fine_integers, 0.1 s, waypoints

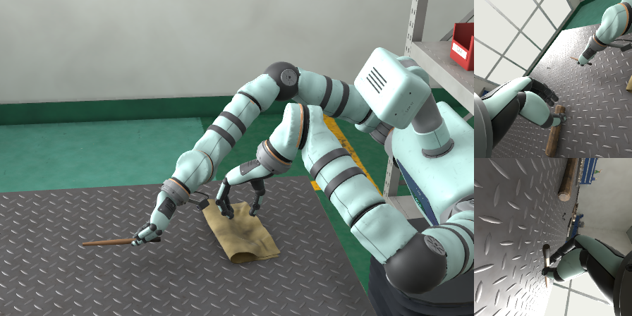R 811 -20 56, 72 -12 -68, 20 98 3, 1, tips 12 28 105, 14 46 106, 6 37 57. L 621 170 238, -1 0 -100, -98 17 1, 26, tips 13 -20 104, 18 -59 105, 3 -58 106. Camera 814 1208 913, -15 -87 -47, -99 16 3
81098,-1956,5621,2486,23071,-608,131,1223,2767,10450,1376,4619,10569,556,3696,5670,62098,17009,23766,20132,-23997,-58,2639,1258,-1965,10437,1752,-5883,10520,312,-5844,10558

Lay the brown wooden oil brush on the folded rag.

79943,-2582,5769,1425,23159,-169,0,1300,3375,10263,1456,4071,10386,553,3694,5657,62076,17033,23780,20137,-24026,8,2671,1246,-1933,10430,1764,-5940,10541,314,-5846,10554
